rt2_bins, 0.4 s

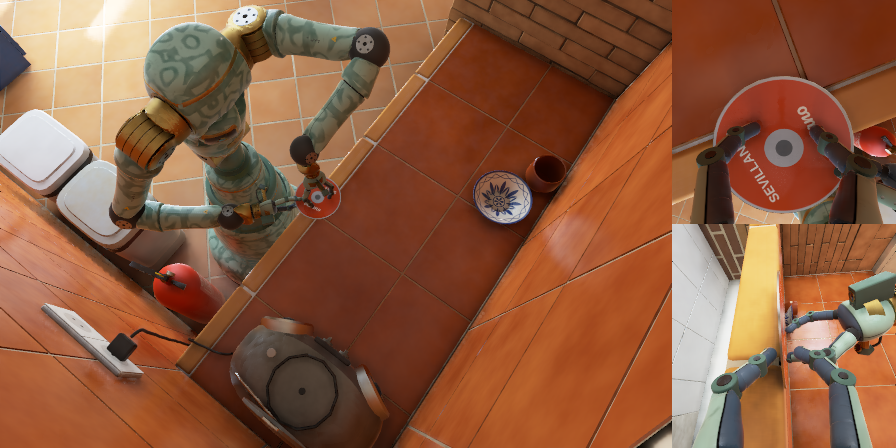R 290 -23 2, 64 77 0, 0 0 100, 12, tips 0 -11 97, 0 12 97. L 337 10 12, 31 -14 -94, -42 -91 0, 37, tips 0 25 97, 0 -23 97. Camera 648 -319 1093, -21 26 -94, 80 60 -1

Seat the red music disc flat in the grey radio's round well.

0 128 128 128 128 128 128 255 128 132 128 128 123 128 128 128 128 128 128 128 118 128 127 128 128 127 128
